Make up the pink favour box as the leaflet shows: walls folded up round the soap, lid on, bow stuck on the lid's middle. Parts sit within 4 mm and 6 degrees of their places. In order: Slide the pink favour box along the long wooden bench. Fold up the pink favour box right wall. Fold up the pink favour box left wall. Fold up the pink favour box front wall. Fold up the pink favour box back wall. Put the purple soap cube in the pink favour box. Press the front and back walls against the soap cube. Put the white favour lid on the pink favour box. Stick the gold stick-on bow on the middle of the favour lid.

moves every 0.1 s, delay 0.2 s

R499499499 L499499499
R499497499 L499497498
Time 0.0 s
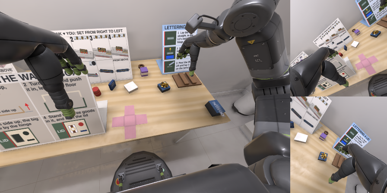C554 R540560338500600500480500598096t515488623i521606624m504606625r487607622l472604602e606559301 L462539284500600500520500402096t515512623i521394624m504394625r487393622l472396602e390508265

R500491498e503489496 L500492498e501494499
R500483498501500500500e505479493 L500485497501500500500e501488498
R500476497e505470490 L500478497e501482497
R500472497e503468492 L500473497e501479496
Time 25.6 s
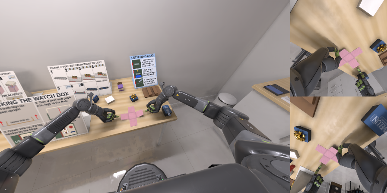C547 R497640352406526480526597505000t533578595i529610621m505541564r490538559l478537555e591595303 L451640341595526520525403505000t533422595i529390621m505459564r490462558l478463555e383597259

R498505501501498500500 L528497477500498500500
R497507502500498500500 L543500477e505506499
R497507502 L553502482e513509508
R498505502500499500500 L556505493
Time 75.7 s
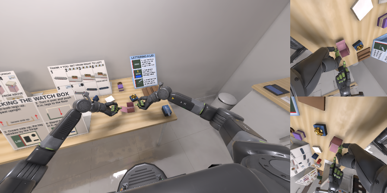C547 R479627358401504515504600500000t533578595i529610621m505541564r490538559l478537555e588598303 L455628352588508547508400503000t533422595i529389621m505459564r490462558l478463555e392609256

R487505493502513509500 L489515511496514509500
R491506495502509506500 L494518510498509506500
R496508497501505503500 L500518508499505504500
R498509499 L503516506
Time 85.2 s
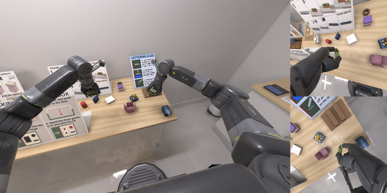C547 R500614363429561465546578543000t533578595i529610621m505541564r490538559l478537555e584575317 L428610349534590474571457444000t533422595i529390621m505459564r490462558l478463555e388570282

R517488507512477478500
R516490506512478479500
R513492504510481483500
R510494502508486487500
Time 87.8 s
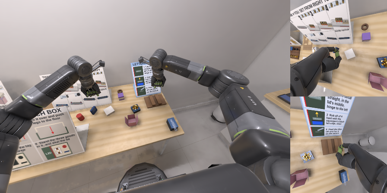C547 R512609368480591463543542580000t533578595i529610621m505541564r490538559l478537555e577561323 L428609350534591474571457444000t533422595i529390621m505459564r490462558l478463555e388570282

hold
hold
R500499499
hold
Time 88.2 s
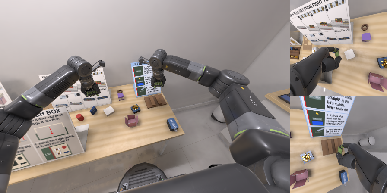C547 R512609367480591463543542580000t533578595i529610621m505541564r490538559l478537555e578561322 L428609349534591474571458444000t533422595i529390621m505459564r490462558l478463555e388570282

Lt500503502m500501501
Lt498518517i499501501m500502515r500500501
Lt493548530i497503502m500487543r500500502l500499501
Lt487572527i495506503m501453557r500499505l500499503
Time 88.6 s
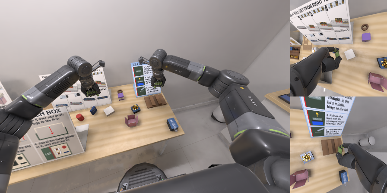C547 R512609367480591463543542580000t533578595i529610621m505541564r490538559l478537555e578561322 L428610349534591474571457444000t533423596i529390621m505460565r490462558l478463555e388570282

Lt487566513i496504502m501442543l501500502
Lt488547499i498501501m501453518l501500502
Lt493523495m501475501r500500502
Lm500486500r500500502
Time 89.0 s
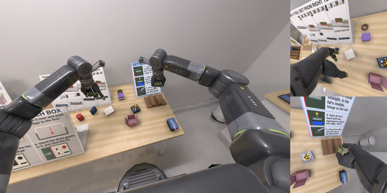C547 R512609367480591463543542580000t533578595i529610621m505541564r490538559l478537555e578561322 L428609349534591474571458444077t520497627i524395624m506413625r490461563l479462557e388570282

Lt499504499l501499501
L501499499t500494501i500503501m500505500r500499502l500499502
L502501504502503501500t500487502i500508502m500512500
L505505511504506503500t500484501i500511501m500511500
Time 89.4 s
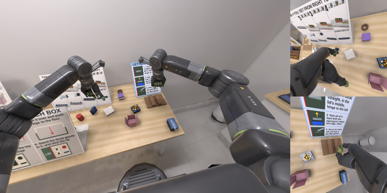C547 R512609367480591463543542580000t533578595i529610621m505541564r490538559l478537555e578561322 L428609349534591474571458444096t515512623i524394624m506394626r490461565l479462558e388570282

L509511522507512505500i500512500
L514516532510516508500t500497500i500509500m500505500
R501499499 L518519540513520509500t500499500i500503500m500505500
L520520543515522510500i500502500
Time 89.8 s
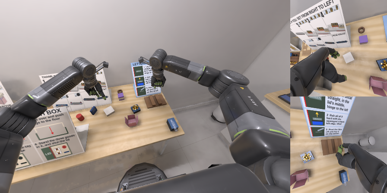C547 R512609367480591463543542580000t533578595i529610621m505541564r490538559l478537555e578561322 L430612355527593476566464434073t515495624i523408626m506407625r490460566l478461560e390571284

L519521544516523510500
L518523544516523510500
L516524544513519509500
L516524544510515507500e534505517
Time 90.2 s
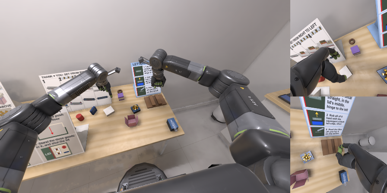C547 R512609367480591463543542580000t533578595i529610621m505541564r490538559l478537555e578561322 L436621372510599488548485413069t515495625i523411626m506411625r490460566l478461560e398573289

L515524543507509504500
L514522540
L510518530503501501500
L507512519
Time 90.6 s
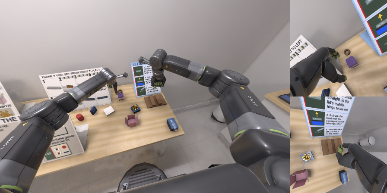C547 R512609367480591463543542580000t533578595i529610621m505541564r490538559l478537555e578561322 L441630390501600498532498405069t515495625i523411626m506411625r490460566l478461560e410575295

L502506509
hold
hold
hold
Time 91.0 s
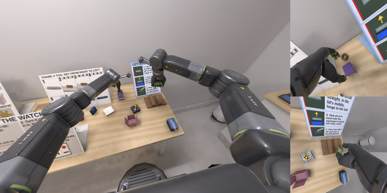C547 R512609367480591463543542580000t533578595i529610621m505541564r490538559l478537555e577561322 L443635397500600500532500405069t515495625i523411626m506411625r490460566l478461560e423576299

hold
hold
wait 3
L499506497
L500514496
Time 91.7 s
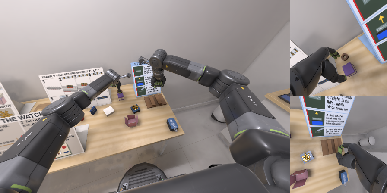C547 R512609367480591463543542580000t533578595i529610621m505541564r490538559l478537555e578561322 L443635397500600500532500405069t515495625i523411626m506411625r490460566l478461560e423576299

L500528496
L500535497
L499537498
L499531498500500500500
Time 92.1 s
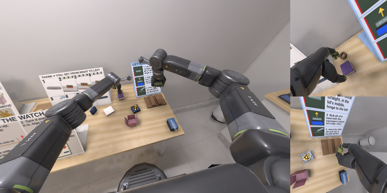C547 R512609367480591463543542580000t533578595i529610621m505541564r490538559l478537555e578561322 L443642396500600500532500405069t515495625i523411626m506411625r490460566l478461560e424578299

L500520498
L500511498
hold
L499500498
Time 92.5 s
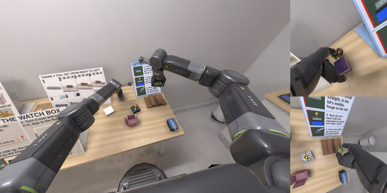C547 R512609367480591463543542580000t533578595i529610621m505541564r490538559l478537555e577561322 L443653396500600500532500405069t515495625i523411626m506411625r490460566l478461560e431583298

hold
L499499498
hold
Lt500496500i500504500m500505500
hold
Lt500496500i500504500m500505500
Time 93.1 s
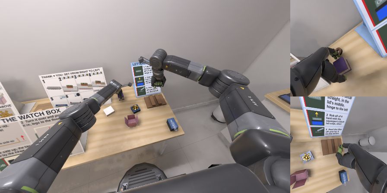C547 R512609367480591463543542580000t533578595i529610621m505541564r490538559l478537555e578561322 L443654396500600500532500405069t515495625i523411626m506411625r490460566l478461560e433583298

Lt500496500i500504500m500505500
Lt500496500i500504500m500505500
Lt500496500i500504500m500505500
Lt500496500i500505500m500505500
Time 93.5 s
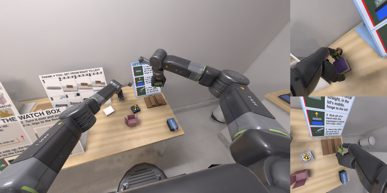C547 R512609367480591463543542580000t533578595i529610621m505541564r490538559l478537555e578561322 L443654396500600500532500405057t515490625i523417626m506418626r490460566l478461560e433583298

Lt500496500i500505500m500505500
Lt500496500i500505500m500505500
Lt500496500i500505500m500500499
Lt500501500i500505500
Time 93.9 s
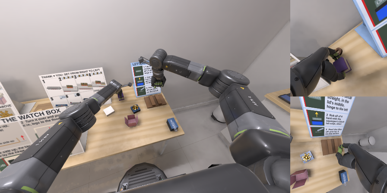C547 R512609367480591463543542580000t533578595i529610621m505541564r490538559l478537555e578561322 L443654396500600500532500405047t515485625i523423626m506424626r490460566l478461560e433583298

Lt500497499i500502499m500503499
Lt500488498i500505499m500507499r500499498l501499498
Lt501479496i499508498m500511498r500500497
Lt502477496i499510498m500511497r500500497l501500497
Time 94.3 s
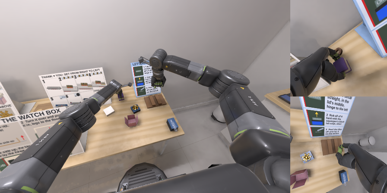C547 R512609367480591463543542580000t533578595i529610621m505541564r490538559l478537555e578561322 L443654396500600500532500405045t515485624i524425625m506425625r490460566l478461560e433583298

Li499511498m500511497r500500497l501500497
L499497498r500500497
L500494498r500500497l500500498
L500486498r500500497l500500498
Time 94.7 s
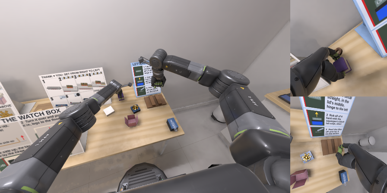C547 R512609367480591463543542580000t533578595i529610621m505541564r490538559l478537555e578561322 L443654396500600500532500405042t516484624i524426625m506426625r490460562l479460556e433583298

L500476498
L499467498r500499497l500499498
L499461498e481484502
L499462498e484483502
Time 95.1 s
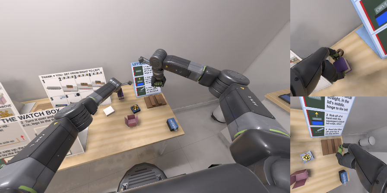C547 R512609367480591463543542580000t533578595i529610621m505541564r490538559l478537555e578561322 L443648396500600500532500405042t516484624i524426625m506426625r490460559l479460554e429582298

L499470498m499511497r500499498l500499498e489486501
L499481498
L500489498
Lr499498499
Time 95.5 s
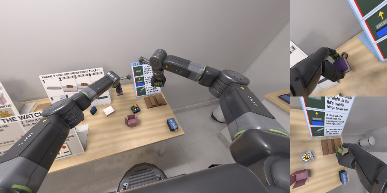C547 R512609367480591463543542580000t533578595i529610621m505541564r490538559l478537555e578561322 L443636396500600500532500405042t516484624i524426625m506426625r490459557l478459552e423577298

hold
hold
L502498495500505499500
L505497490500510499500
L508496481500518500500
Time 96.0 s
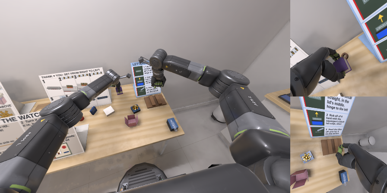C547 R512609367480591463543542580000t533578595i529610621m505541564r490538559l478537555e578561322 L443635396500600500532500405042t516484624i524426625m506426625r490457556l478459551e422576298

L511495474500525500500
L514495469500531500500
L515494467500534499500e468502485
L516494466500534499500e472499486
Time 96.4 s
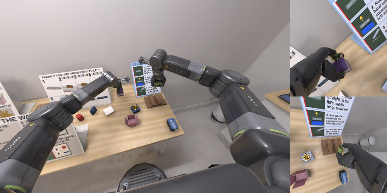C547 R512609367480591463543542580000t533578595i529610621m505541564r490538559l478537555e578561322 L447634389500600500507500400042t516484624i524426625m506426625r490457556l478459551e413578295

L516492466500535499500
L517493467500534500500
L517494467499535500500
L517495467499534500500
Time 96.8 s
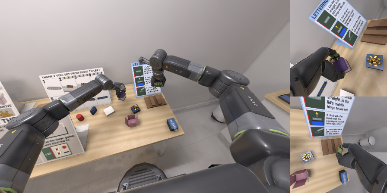C547 R512609367480591463543542580000t533578595i529610621m505541564r490538559l478537555e578561322 L453632377500600500463500407042t516484624i524426625m506426625r490457556l478459551e401579289

L516495467499534499500
L516494467500534499500
L516494466500535499500
L516495466500534499500
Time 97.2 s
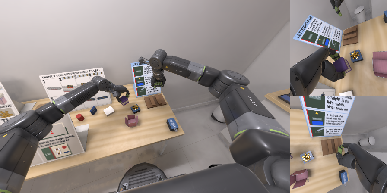C547 R512610367480591463543542580000t533578595i529610621m505541564r490538559l478537555e578561322 L459631365500600499427499432042t516484624i524426625m506426625r490457556l478459551e397579286

L517498467499532500500
L518502466499526500500
L518505465499519500500e499504498
L517509464500511500500e495505494
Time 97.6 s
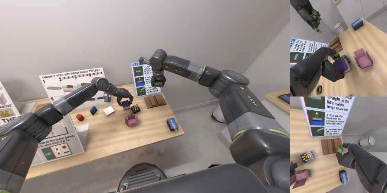C547 R512610367480591463543542580000t533578595i529610621m505541564r490538559l478537555e578561322 L465630352499600500405499468042t516484624i524426625m506426625r490457556l478459551e396581285

L516511467e494507492
L514510472e496508493
L510507480t500478495m500512496e497506495
L505502489499500499500e499502498
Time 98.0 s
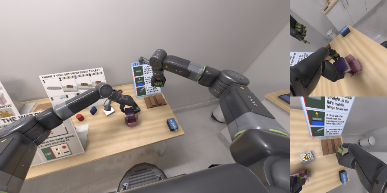C547 R512609367480591463543542580000t533578595i529610621m505541564r490538559l478537555e578561322 L472634340499600500402499481042t516484624i524426625m506426625r490457556l478459551e395583283

hold
hold
hold
hold
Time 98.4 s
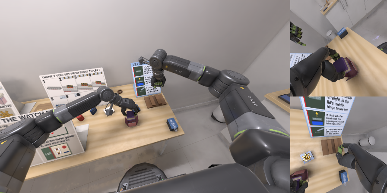C547 R512609367480591463543542580000t533578595i529610621m505541564r490538559l478537555e578561322 L474635336500600499402500481042t515484624i524426625m506426625r490457556l478459551e394584281

L501500499
L501503499
L502510499501499500500
L501516499
L500522499
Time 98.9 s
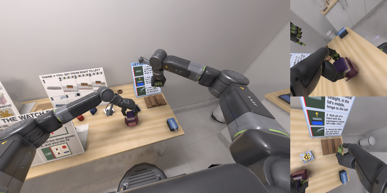C547 R512609367480591463543542580000t533578595i529610621m505541564r490538559l478537555e578561322 L474636336500600499402500481042t515484624i524426625m506426625r490457556l478459551e394584281

L499524500
L499525499t502478496
L500522499
L500518499
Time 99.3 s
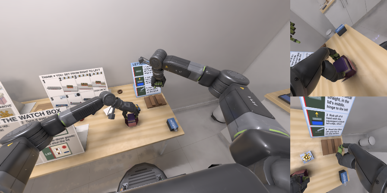C547 R512609367480591463543542580000t533578595i529610621m505541564r490538559l478537555e578561322 L474645336500600499402500481042t515484624i524426625m506426625r490457556l478459551e395588280

L500515499
L500509499
L500505498
hold
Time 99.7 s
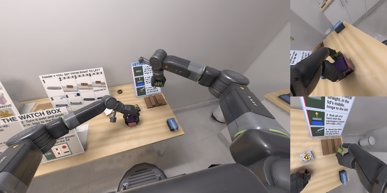C547 R512609367480591463543542580000t533578595i529610621m505541564r490538559l478537555e578561322 L474652336500600500402500481042t515484624i524426625m506426625r490457556l478459551e397592279

hold
L500499499
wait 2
Lt501488498i499505499m500506498
Lt500499500i500501500m500501500
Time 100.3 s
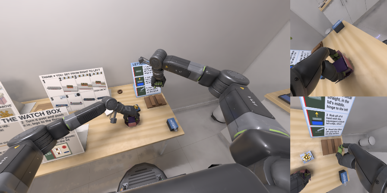C547 R512609367480591463543542580000t533578595i529610621m505541564r490538559l478537555e578561322 L474653336500600500402500481042t515484624i524426625m506426625r490457556l478459551e397593279

Lt500501500i500499500m500499500
L500499499t500501500i500498500m500498500
Lt500501500i500497500m500498500
Lt500502500i500497500m500497500
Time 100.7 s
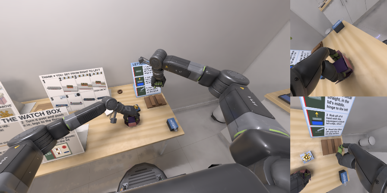C547 R512609367480591463543542580000t533578595i529610621m505541564r490538559l478537555e578561322 L474653336500600500402500481046t515486624i524425625m506425625r490457556l478459551e397593279

Lt500503500i500497500m500497500
hold
hold
hold
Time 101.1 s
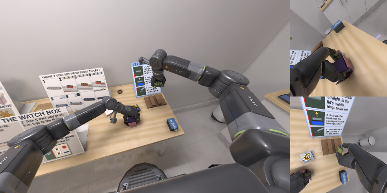C547 R512609367480591463543542580000t533578595i529610621m505541564r490538559l478537555e578561322 L474653336500600500402500481051t515488624i524421625m506422625r490457556l478459551e397593279

L500496499
L500492499
L500484499t500499500m500499500r500501502l500501501
L500476499t500498500i500499500r500502504l500501503
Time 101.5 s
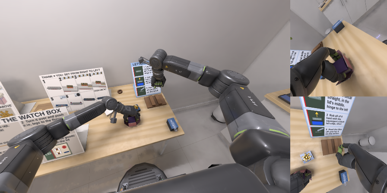C547 R512609367480591463543542580000t533578595i529610621m505541564r490538559l478537555e578561322 L474653336500600500402500481053t515489624i524421625m506421625r490457556l478459551e397593279

L500473498r500501503l501502504
L500478498m500499500r500501506l501501505
L499486498l501501503
L499493499r500500504
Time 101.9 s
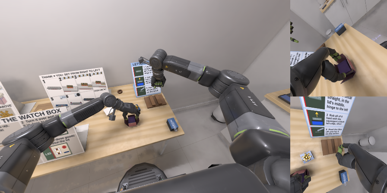C547 R512609367480591463543542580000t533578595i529610621m505541564r490538559l478537555e578561322 L475645336500600500402500481052t515488624i524420625m506420625r490459559l478460554e396590280

Lr500500502l500500502
Lr500500502
hold
Lt500502500i500497500m500497500r500500501l501500502
Lt500508500i500491500m500491500r500501501
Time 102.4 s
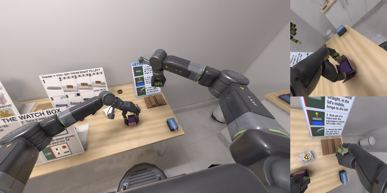C547 R512609367480591463543542580000t533578595i529610621m505541564r490538559l478537555e578561322 L474642336500600500402500480052t515487624i524420625m506420625r490459565l478461558e395588280

Lt500513500i500486500m500486500
Lt500517500i500486500m500484500
Lt500517499i500483499m500483500
Lt500512498m500488500
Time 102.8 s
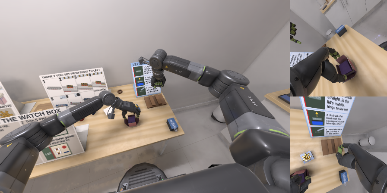C547 R512609367480591463543542580000t533578595i529610621m505541564r490538559l478537555e578561322 L474642336500600500402500481073t515497625i524409625m506408625r490460566l479461560e395588280

hold
hold
hold
hold
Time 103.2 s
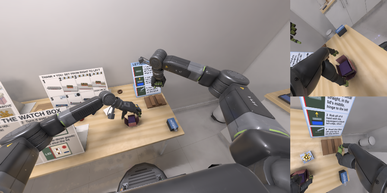C547 R512609367480591463543542580000t533578595i529610621m505541564r490538559l478537555e578561322 L474642336500600500402500481096t515511623i524394624m506394625r490460566l479461560e395588280

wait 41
L499499500
hold
hold
L500500499
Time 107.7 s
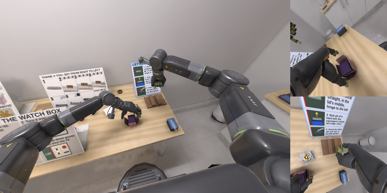C547 R512609367480591463543542580000t533578595i529610621m505541564r490538559l478537555e578561322 L474642336500600500402500481096t515512623i524394624m506394625r490460566l479461560e395588280

L500507500e501500501
L500515500
L500518500
L500515499
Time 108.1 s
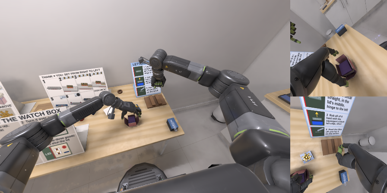C547 R512609367480591463543542580000t533578595i529610621m505541564r490538559l478537555e578561322 L474644336500600500402500481096t515512623i524394624m506394625r490460566l479461560e395588280

L500509498
hold
hold
hold
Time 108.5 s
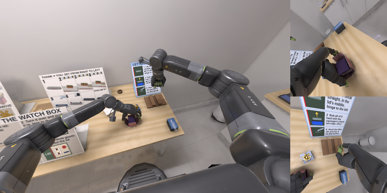C547 R512609367480591463543542580000t533578595i529610621m505541564r490538559l478537555e578561322 L474649336500600500402500480096t515512623i524394624m506394625r490460566l479461560e396591279

Lt500494501i500501500m500502500
Lt500487502i500507501m500508500
Lt500483501i500512501m500512500
Lt500485500i500514500m500512500
Lt500488500i500512500m500512500
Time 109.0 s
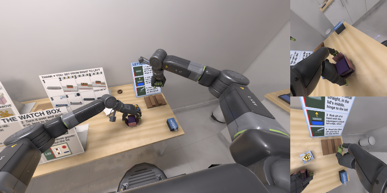C547 R512609367480591463543542580000t533578595i529610621m505541564r490538559l478537555e578561322 L474649336500600500402500481094t515506624i524397625m506397625r490460566l479461560e396591279

L500500500i500511500m500512500
Lt500493500i500501500m500501500
L500500499t500491500i500502500m500501500r500500498l500500499
Lt500499500i500503500m500504500r500499500l500500499
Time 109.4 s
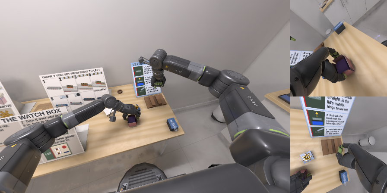C547 R512609367480591463543542580000t533578595i529610621m505541564r490538559l478537555e578561322 L474649336500600500402500481061t515490624i524414625m506413625r490460566l479461560e396591279

Lt500499500i500502500m500503500
Lt500496500i500503500m500504500r500500499l500500499
Lt500490499i500506500m500505499r500500497l501500497
hold
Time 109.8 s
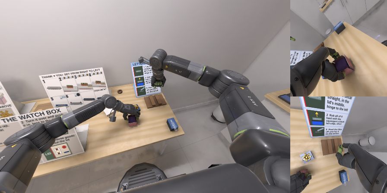C547 R512609367480591463543542580000t533578595i529610621m505541564r490538559l478537555e578561322 L474650336500600500402500481054t515486624i524417625m506416625r490459566l479461559e396591279

Lt500494500r500500497
Lt500497500i500502500m500502500r500500499
Lt500499500i499500500m500500501r500500501l500500501
Lt500501500i500499500m500499500
Lt500502500i500498500m500498500
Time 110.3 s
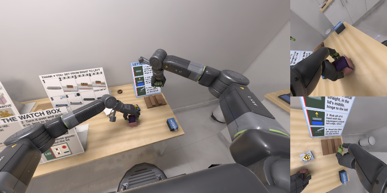C547 R512609367480591463543542580000t533578595i529610621m505541564r490538559l478537555e578561322 L474650336500600500402500480048t515482624i523419626m506418625r490460563l479461557e396591279

Lt500502500i500497500m500497500
Lt500503500i500497500m500497500
Lt500510500i500493500m500493500r500500501l500500501
Lt500515500i500488500m500488500r500500502l500500502
Lt500519500i500484500m500484500
Lt500516500i500490500m500486500
